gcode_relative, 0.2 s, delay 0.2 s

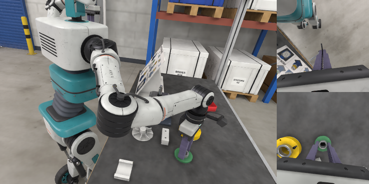R 182 -578 21, -1 0 -100, -100 -10 1, 36. L 299 270 330, 0 0 -100, -14 99 0, 4. Base. Camera -300 -739 526, 65 59 -48, 70 -71 8

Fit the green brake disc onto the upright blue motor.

T1 G91 G1 X0.9 Y0.0 Z7.0 A0.0 B0.0 C0.0 S0.0
T2 G91 G1 X0.0 Y0.0 Z0.0 A0.0 B0.0 C0.0 S0.3
